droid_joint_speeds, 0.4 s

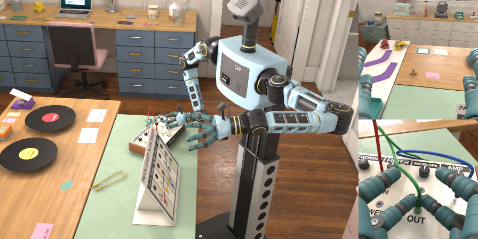R joints -5 59 -87 93 140 94 68, 190 -466 103, 60 -69 -39, -75 -66 2, 38, tips 19 -27 131, 19 27 131, -19 9 129, -19 -9 129. L joints 75 99 -68 119 -60 15 -114, 545 329 631, 88 -45 -15, -45 -89 0, 112, tips 19 66 131, 19 -66 131, -19 -66 131, -19 66 131. Torso joints 934. Base. Camera 1134 1234 1374, -43 -72 -54, -86 50 2

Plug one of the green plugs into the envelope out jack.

[0.00, 0.00, 0.00, 0.00, 0.00, -0.01, 0.00, 0.68, 0.000, 0.003, -0.052, 0.000, -0.002, -0.054, 0.000, 0.109, 0.015, 0.000, -0.112, 0.016, -0.01, -0.01, 0.01, 0.00, -0.02, 0.00, 0.02, 0.00, 0.000, 0.000, 0.000, 0.000, 0.000, 0.000, 0.000, 0.000, 0.000, 0.000, 0.000, 0.000, 0.000, 0.000, 0.000, 0.000]
